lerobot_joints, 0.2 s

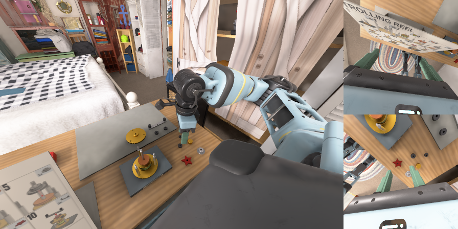R joints 111 68 -73 133 -84 99 11, 370 -285 161, 2 1 -100, 81 -59 1, 48. L joints 4 137 40 105 133 -86 40, 436 283 338, 0 0 -100, 0 -100 0, 110. Torso joints 407. Base. Head -42 39. Camera 177 -57 504, 58 -52 -63, -66 -75 0
{"right_j1.pos": 110.9, "right_j2.pos": 67.9, "right_j3.pos": -73.0, "right_j4.pos": 133.4, "right_j5.pos": -84.1, "right_j6.pos": 99.2, "right_j7.pos": 11.5, "right_grip.pos": 43, "left_j1.pos": 3.6, "left_j2.pos": 137.4, "left_j3.pos": 40.3, "left_j4.pos": 105.0, "left_j5.pos": 133.3, "left_j6.pos": -85.6, "left_j7.pos": 39.7, "left_grip.pos": 100, "t1.pos": 407.3, "forward.pos": 0.0, "left.pos": 0.0, "turn_left.pos": 0.0, "pan.pos": -41.6, "tilt.pos": 39.1}

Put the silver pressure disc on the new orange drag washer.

{"right_j1.pos": 108.2, "right_j2.pos": 77.9, "right_j3.pos": -72.3, "right_j4.pos": 135.6, "right_j5.pos": -84.9, "right_j6.pos": 97.5, "right_j7.pos": 3.6, "right_grip.pos": 40, "left_j1.pos": 3.6, "left_j2.pos": 137.5, "left_j3.pos": 40.3, "left_j4.pos": 105.0, "left_j5.pos": 133.3, "left_j6.pos": -85.7, "left_j7.pos": 39.7, "left_grip.pos": 100, "t1.pos": 407.3, "forward.pos": 0.0, "left.pos": 0.0, "turn_left.pos": 0.0, "pan.pos": -41.6, "tilt.pos": 39.1}
